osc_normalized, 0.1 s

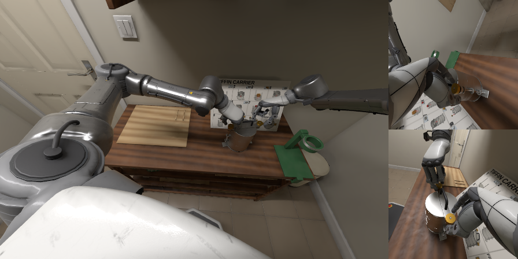R 660 -78 178, -34 3 -94, 9 100 0, 23, tips 14 24 134, 17 78 136, 7 47 80, -11 44 71. L 573 47 179, 33 -3 -94, 9 100 0, 22, tips 14 -24 134, 17 -78 135, 7 -47 80, -11 -43 71. Base. Head 25 51. Camera 126 33 659, 57 27 -78, 43 -90 0

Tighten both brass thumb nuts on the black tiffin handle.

[0.000, 0.000, 0.000, 0.000, 0.000, 0.000, 0.57, 0.000, 0.000, 0.000, 0.000, 0.000, 0.000, 0.000, 0.000, 0.000, 0.000, 0.000, 0.000, 0.000, 0.000, 0.000, -0.001, 0.001, 0.005, 0.58, 0.000, 0.000, 0.000, 0.000, 0.000, 0.000, 0.000, 0.000, 0.000, 0.000, 0.000, 0.000, 0.000, 0.000, 0.000, 0.000, 0.000]
